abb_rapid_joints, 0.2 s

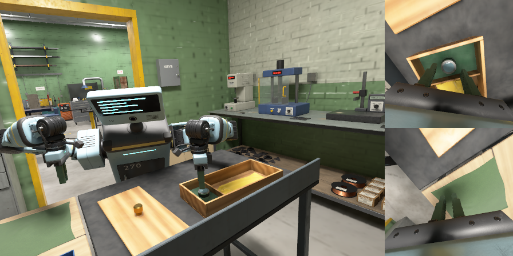R joints -9 120 72 116 119 -101 -35, 421 -298 141, 0 0 -100, 100 0 0, 16. L joints 140 36 -85 87 101 -103 -52, 571 209 91, 0 -1 -100, -97 23 -1, 57. Torso joints 263. Base. Camera 1279 -6 463, -94 26 -21, 28 96 -8
T_ROB_R: MoveAbsJ [-9.0,119.8,72.4,115.7,119.4,-100.9,-35.4], vmax, fine, tool0;
T_ROB_R: g_MoveTo 15.7;
T_ROB_L: MoveAbsJ [139.6,36.5,-84.9,86.7,100.7,-103.3,-51.5], vmax, fine, tool0;
T_ROB_L: g_MoveTo 57.0;
Set_torso [263.4];
Set_base [0.0,0.0,0.0];

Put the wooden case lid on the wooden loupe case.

T_ROB_R: MoveAbsJ [-9.1,119.7,72.4,115.7,119.3,-100.8,-35.4], vmax, fine, tool0;
T_ROB_L: MoveAbsJ [141.2,30.9,-85.0,84.1,102.2,-103.5,-43.3], vmax, fine, tool0;
Set_torso [264.2];
Set_base [-0.1,0.2,0.0];
